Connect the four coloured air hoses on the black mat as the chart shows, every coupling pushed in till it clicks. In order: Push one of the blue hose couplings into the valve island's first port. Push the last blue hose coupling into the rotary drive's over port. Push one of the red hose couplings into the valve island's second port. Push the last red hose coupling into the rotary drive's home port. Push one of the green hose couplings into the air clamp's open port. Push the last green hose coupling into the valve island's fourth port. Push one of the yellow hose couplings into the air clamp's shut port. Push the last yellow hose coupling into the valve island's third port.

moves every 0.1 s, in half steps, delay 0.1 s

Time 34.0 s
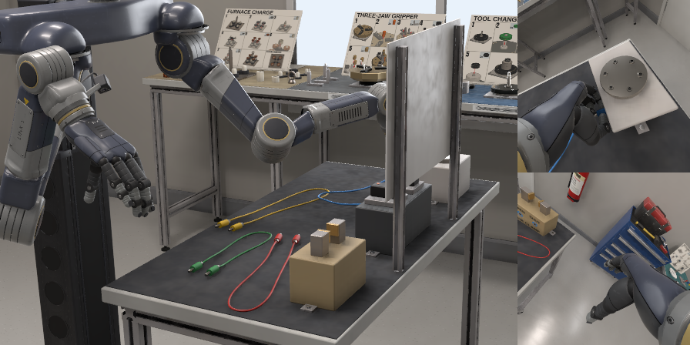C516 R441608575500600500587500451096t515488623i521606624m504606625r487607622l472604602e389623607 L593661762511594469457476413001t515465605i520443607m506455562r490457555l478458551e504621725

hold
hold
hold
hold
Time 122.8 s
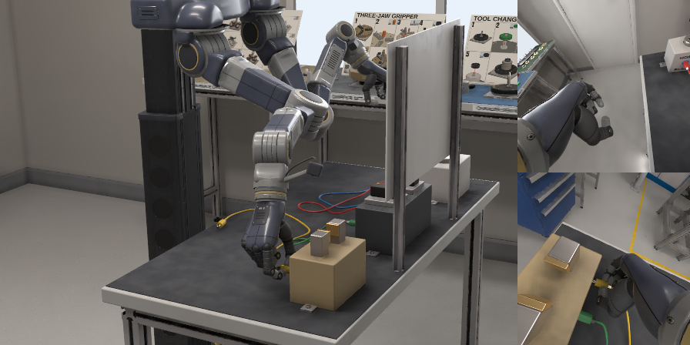C516 R508660621533594506446524419002t517534606i519557608m506545563r490544555l478542551e521605716 L583631851499597474400500502010t517471607i518435608m506457574r490460566l479461559e532632817

Rt503512494i501489494
R503498501t502514492i503486491
R506498498t502516491i503485490
R511498496t503518490i504484489
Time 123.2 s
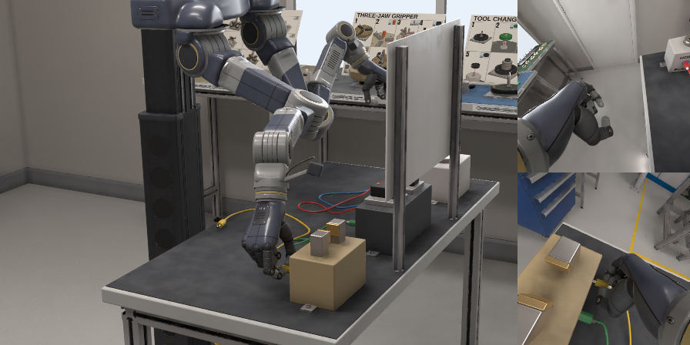C516 R509660621533594506446524419002t517534606i518557608m506545563r490544555l478542551e521605717 L583632851499597474400500502010t517471607i518435608m506457574r490460566l479461559e532632817

R515498494
R517498494t503517490
R519496493499500498500
R522496491
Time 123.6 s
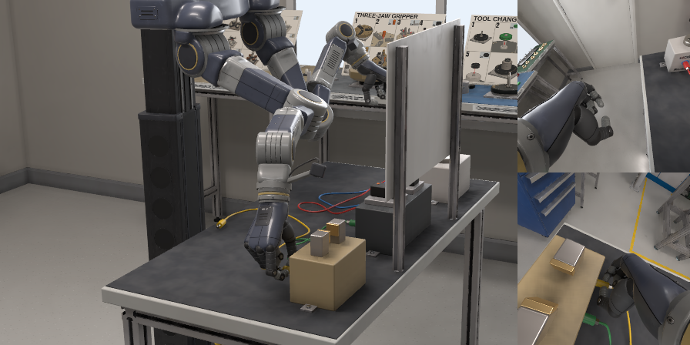C516 R510660620533594506446524419001t515535606i518557608m506545563r490544555l478542551e521605716 L583631851499597474400500502010t517471607i518435608m506457574r490460566l479461559e532632817

R524498491
R524498491
hold
hold
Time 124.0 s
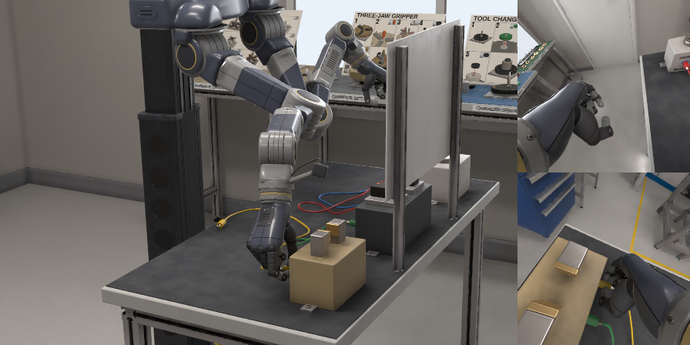C516 R511660620533594506445524420000t512535605i518557608m506545563r490544555l478542551e520605715 L583631851499597474400500502010t517471607i518435608m506457574r490460566l479461559e532632817

hold
R521498492
R522498491
R524496491
R526496490
hold
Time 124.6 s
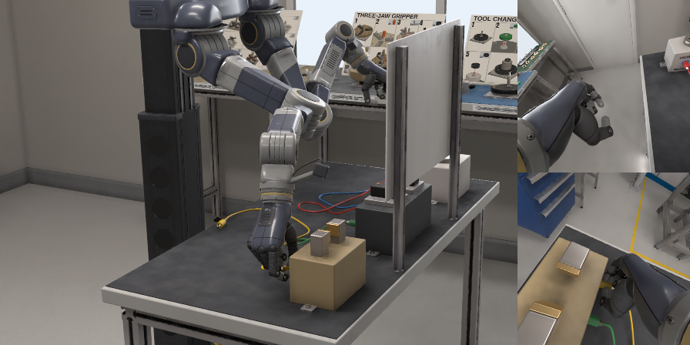C516 R511660619533594506445524420000t511536605i518557608m506545563r490544555l478542551e520605715 L583631851499597474400500502010t517471607i518435608m506457574r490460566l479461559e532632817

hold
hold
R511498502
R504498509
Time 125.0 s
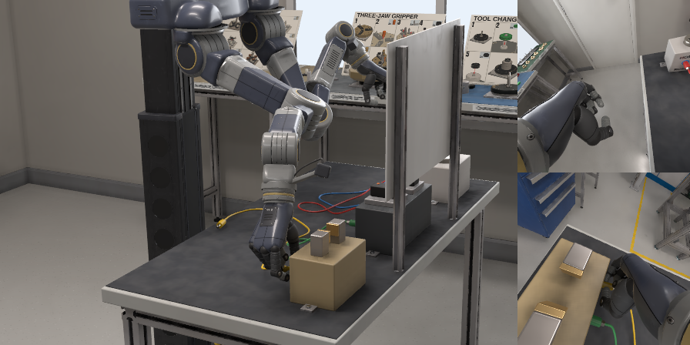C516 R512660619533594506445524420000t511536605i518557608m506545563r490544555l478542551e520605715 L583631851499597474400500502010t517471607i518435608m506457574r490460566l479461559e532632817

R503498507
hold
R504496505
hold
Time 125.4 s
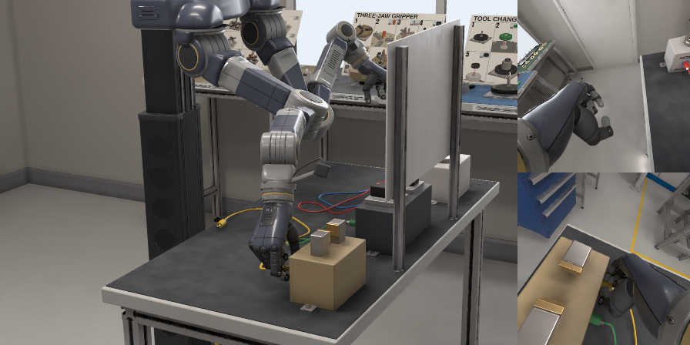C516 R512660620533594506446524419000t513536605i518557608m506545563r490544555l478542551e521605716 L583632850499597474400500502010t517471607i518435608m506457574r490460566l479461559e532632817

hold
R499498503500500500500
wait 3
Rt503512494i503488493
Rt501503498i501496498
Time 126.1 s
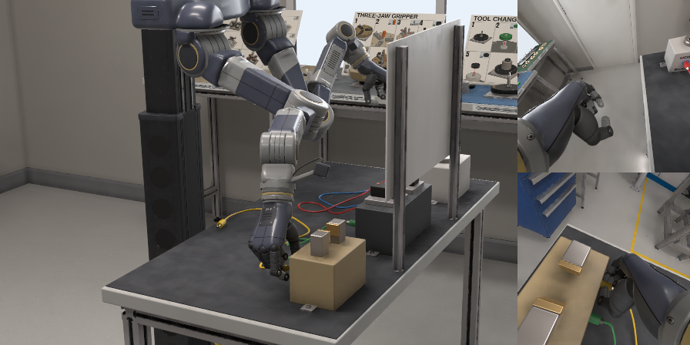C516 R512660620533594506446524419001t514535605i518557608m506545563r490544555l478542551e521605716 L583632851499597474400500502010t517471607i518435608m506457574r490460566l479461559e532632817

Rt500499500i500501500
Rt500497500i500502500
Rt500496501i499503499
Rt500495501i499504499m500500501r500500501
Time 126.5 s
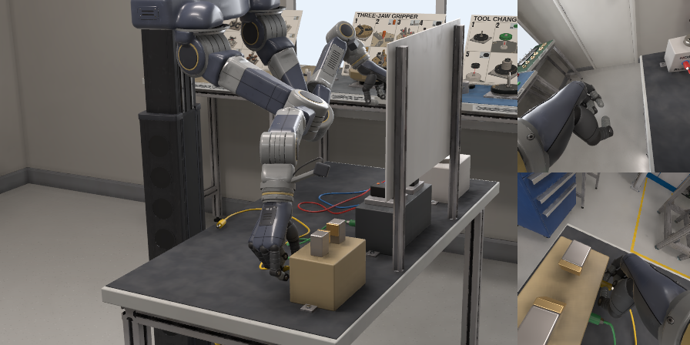C516 R512660620533594506446524419003t514534605i518559608m506545563r490544555l478542551e521605716 L583632851499597474400500502010t517471607i518435608m506457574r490460566l479461559e532632817

Rt502495501i499506500m500499505r500499502l500499501
Rt503498500m500498507r500498506l501498505
Ri500502500m500498508r500498507l500498504
R501498504m500500506r500498506l501498504
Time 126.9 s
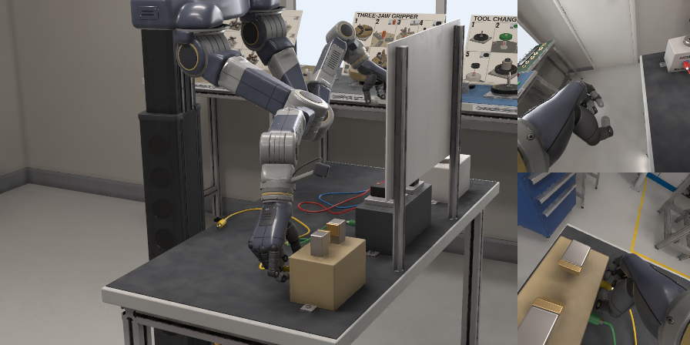C516 R512660620533594506446524419011t515528606i517565608m506544567r490542558l478541552e521605716 L583632851499597474400500502010t517471607i518435608m506457574r490460566l479461559e532632817

R498496505t501500500m500501504r500501503l501498503
R487496511m500501503r500500502l501499503
R477496517r500500502
R475496518r500499502
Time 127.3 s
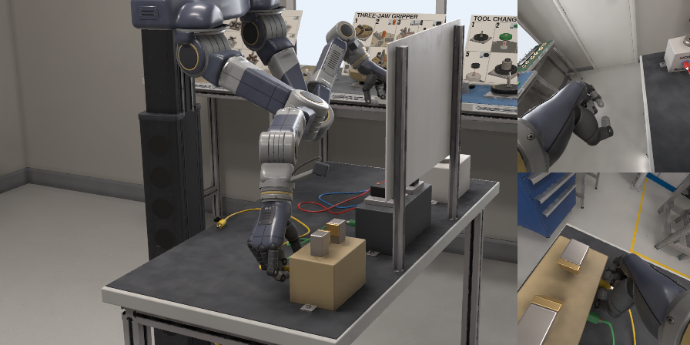C516 R511660621533594506446524419011t517529606i518565608m506544573r490542564l479538557e521606717 L583632851499597474400500502010t517471607i518435608m506457574r490460566l479461559e532632817

R480498514l500501501
R488498509
Rl500501501
R499498503
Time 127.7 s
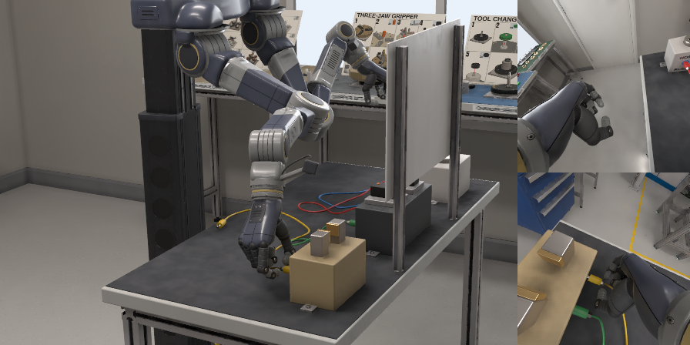C516 R507660623533594506446524419011t517529606i518565608m506544574r490541566l479539559e522607718 L583632851499597474400500502010t517471607i518435608m506457574r490460566l479461559e532632817

hold
Rt500505500i500495500
hold
Ri500495500
Ri501495500
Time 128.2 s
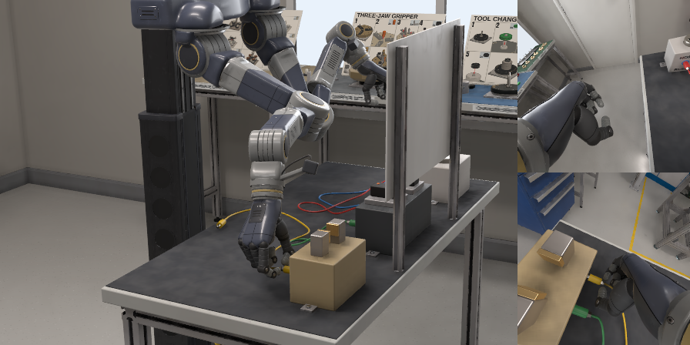C516 R507660624533594506446524419005t517533606i518561608m506544574r490541566l479539559e522607718 L583632851499597474400500502010t517471607i518435608m506457574r490460566l479461559e532632817

Ri500495500
Rt500501500i500497500
Rt501502500i500501499
Rt500503500
Rt500503500
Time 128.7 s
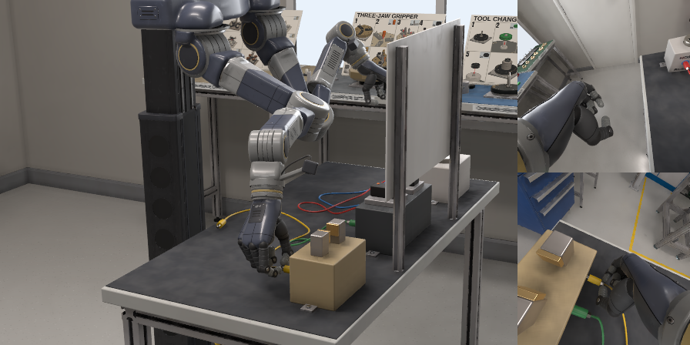C516 R507660623533594506446524419001t517535606i518559608m506544574r490541566l479539559e522607718 L583632851499597474400500502010t517471607i518435608m506457574r490460566l479461559e532632817

Rt500503500
Rt500503500
hold
hold
Rt501502498i501496499m500500499
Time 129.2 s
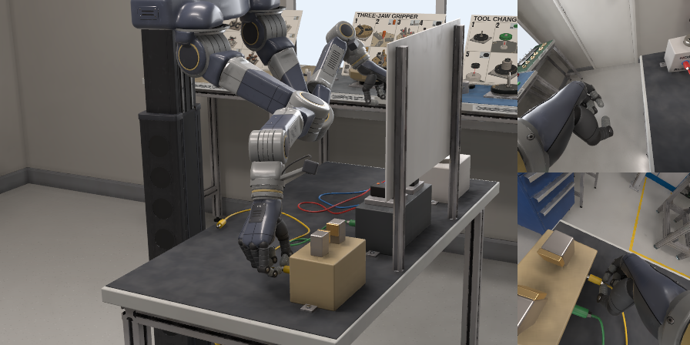C516 R507660624533594506446524419000t517539606i518560607m506544574r490541566l479539559e522607718 L583632851499597474400500502010t517471607i518435608m506457574r490460566l479461559e532632817

Rt502509494i502490495m500500497r500500497l500500498
Rt502514490i503485491
Rt502515490m500500497l501500497
R499498503t502516490i503485491m500500497r500500497
Rm500500497l501501498
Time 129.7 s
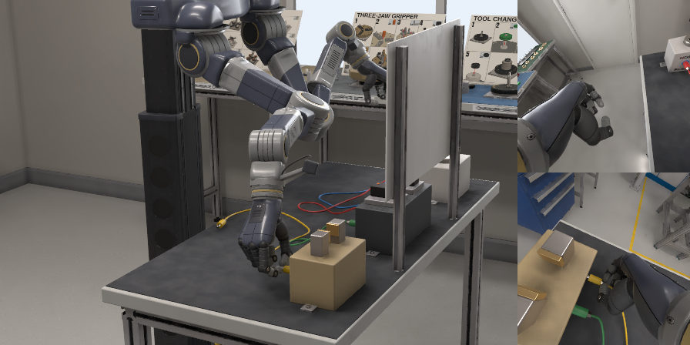C516 R507660624533594506446524419000t518539606i518558607m506544571r490541563l479539557e522607718 L583632851499597474400500502010t517471607i518435608m506457574r490460566l479461559e532632817

Rm500500497r500500497l501500498
R504498499m500500497r500500497l500500498
R509498496
R513498495m500500497r500501497l500500498
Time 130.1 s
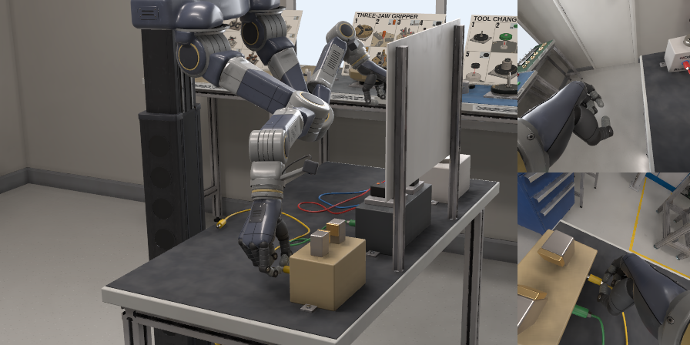C516 R507660623533594506446524419000t517540606i518558607m506544567r490540560l479540555e522607718 L583632851499597474400500502010t517471607i518435608m506457574r490460566l479461559e532632817

R516498492
R520498490
R522498491m500501498r499501498l500501499
R522498491
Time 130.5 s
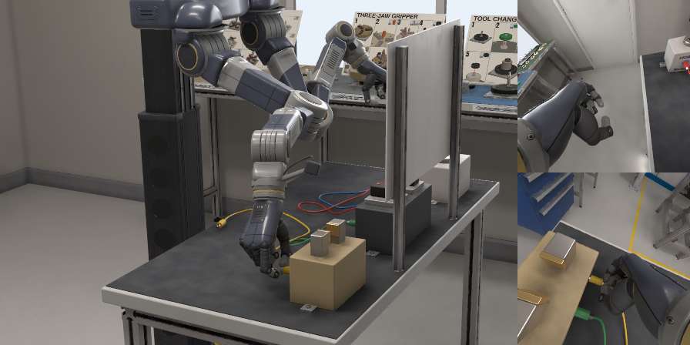C516 R508660623533594506445524420000t515540605i518559608m506544565r491541557l479540553e521607718 L583631851499597474400500502010t517471607i518435608m506457574r490460566l479461559e532632817

R524498491
R519498493r500501499l500501499
hold
hold
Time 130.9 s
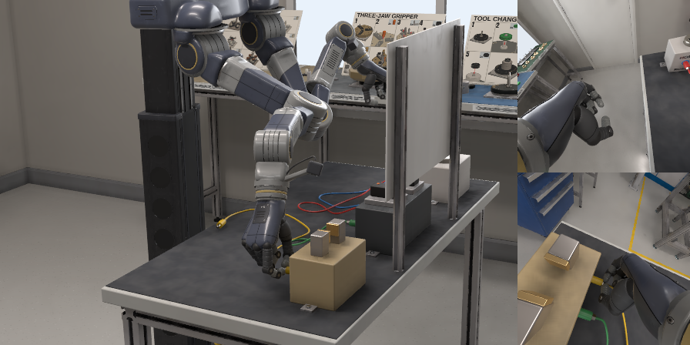C516 R508660622533594506445524420000t515540605i518559608m506545563r490542556l478541551e521606717 L583631851499597474400500502010t517471607i518435608m506457574r490460566l479461559e532632817

R510498498
R503498501
R498498505
R494498507
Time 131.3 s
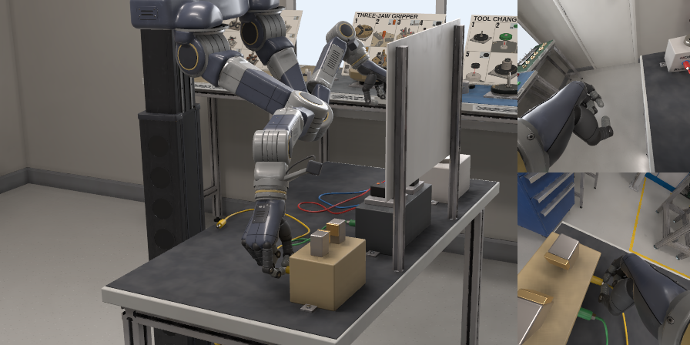C516 R508660622533594505446524419000t515540605i518559608m506545563r490543556l478541551e521607718 L583632851499597474400500502010t517471607i518435608m506457574r490460566l479461559e532632817

R494498507
hold
hold
hold
R497498503t502512493i502488493 L499500503499502498500
